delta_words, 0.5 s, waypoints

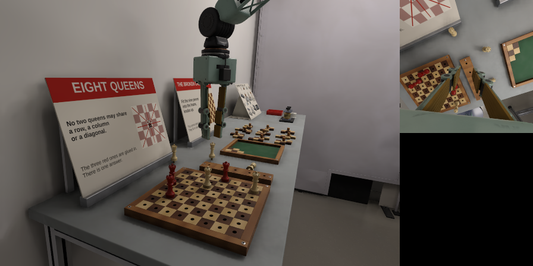R 49 187 795, 1 100 -2, 81 0 58, 40. Camera 1181, 1 24 97, 100 -4 0

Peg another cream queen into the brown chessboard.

R right 10 down 13 away 99 tipaway 1
